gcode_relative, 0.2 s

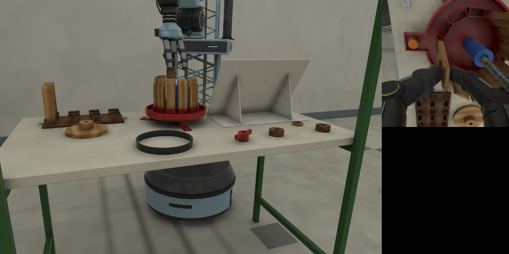R 538 6 970, 6 4 -100, 86 51 7, 4, tips 0 -15 175, 30 95 176, 0 12 177, -30 95 177. Base. Camera 1792 330 1063, -95 -17 -28, -19 98 2

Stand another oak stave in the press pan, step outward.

G91 G1 X0.4 Y1.0 Z-6.6 A0.0 B0.0 C0.0 S0.0
